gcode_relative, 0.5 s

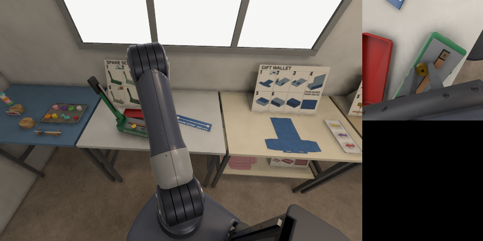R 456 -281 834, 0 1 -100, -93 38 0, 25. Base. Camera -12 91 1551, 39 -51 -77, -80 -60 0

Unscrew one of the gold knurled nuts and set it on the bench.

G91 G1 X-0.5 Y-0.2 Z0.3 A-0.1 B0.1 C44.9 S13.7
